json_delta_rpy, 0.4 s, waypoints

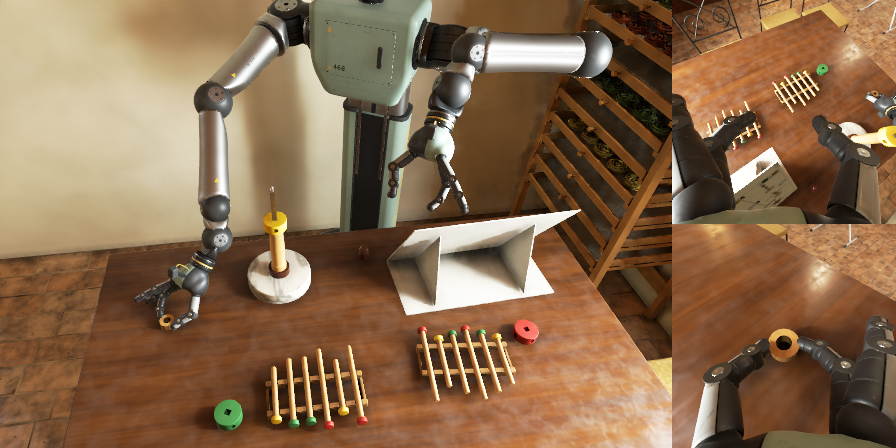R 823 -237 18, 79 -21 -58, -20 -98 7, 26, tips 0 -23 144, 23 93 137, 0 21 146, -23 94 137. L 593 280 403, 74 -7 -67, -9 -100 0, 66, tips 0 43 145, 23 -103 129, 0 -41 147, -23 -102 129. Base. Camera 1368 398 1036, -69 -25 -68, -36 93 2

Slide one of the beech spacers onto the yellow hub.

{"right": {"position": {"x": -0.7, "y": 0.1, "z": 21.2}, "rotation": {"roll": 0.1, "pitch": 0.0, "yaw": 0.0}, "grip": 0.09, "thumb": {"thumb_x": 0.0, "thumb_y": 26.7, "thumb_z": -12.2}, "index": {"index_x": 0.0, "index_y": -11.9, "index_z": 6.7}, "middle": {"middle_x": 0.0, "middle_y": -39.4, "middle_z": -22.5}, "ring": {"ring_x": 0.0, "ring_y": -10.0, "ring_z": 5.8}}, "left": {"position": {"x": 0.2, "y": -0.1, "z": -0.1}, "thumb": {"thumb_x": 0.0, "thumb_y": 0.6, "thumb_z": 0.0}, "index": {"index_x": 0.0, "index_y": -0.2, "index_z": -0.4}, "middle": {"middle_x": 0.0, "middle_y": -0.1, "middle_z": -0.1}, "ring": {"ring_x": 0.0, "ring_y": 0.1, "ring_z": 0.1}}}
